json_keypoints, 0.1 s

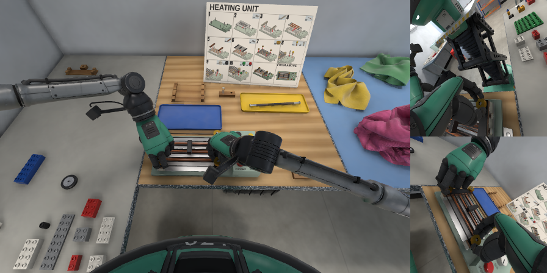R 354 -40 870, 0 1 -100, 87 50 1, 17, tips 15 31 124, 24 63 125, 5 62 124, -10 43 56, -22 42 51. L 357 138 870, -1 -2 -100, 87 49 -2, 17, tips 15 -31 124, 24 -62 125, 6 -64 124, -10 -43 56, -22 -42 51. Base. Head 0 52. Camera 98 0 1363, 57 0 -82, 0 -100 0
{"right": {"points": [353.2, -41.6, 990.0, 337.8, -49.2, 869.8, 369.4, -30.9, 870.2], "thumb": [14.6, 30.9, 123.7], "index": [23.9, 63.1, 124.8], "middle": [5.4, 61.9, 124.5], "ring": [-10.1, 43.4, 55.6], "little": [-21.9, 41.9, 50.5]}, "left": {"points": [358.8, 139.8, 990.4, 373.6, 146.8, 870.1, 341.4, 128.4, 870.7], "thumb": [15.1, -30.8, 123.7], "index": [23.8, -62.3, 124.8], "middle": [6.2, -63.6, 124.2], "ring": [-10.1, -42.8, 55.9], "little": [-22.0, -42.1, 50.8]}, "base": [0.0, 0.0, 0.000], "head": [-0.001, 0.909]}

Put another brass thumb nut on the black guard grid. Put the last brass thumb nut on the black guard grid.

{"right": {"points": [353.2, -39.4, 989.6, 343.1, -39.9, 869.5, 364.8, -38.6, 869.7], "thumb": [18.1, 57.1, 113.1], "index": [21.4, 48.5, 119.9], "middle": [5.3, 50.0, 119.4], "ring": [-10.4, 42.8, 55.8], "little": [-21.5, 41.9, 50.5]}, "left": {"points": [358.7, 137.1, 989.1, 367.6, 136.2, 868.9, 345.4, 135.2, 869.3], "thumb": [16.5, -58.6, 112.5], "index": [21.4, -49.8, 120.5], "middle": [5.5, -48.3, 117.1], "ring": [-10.6, -42.3, 56.5], "little": [-21.4, -41.7, 51.1]}, "base": [-0.1, 0.0, 0.000]}
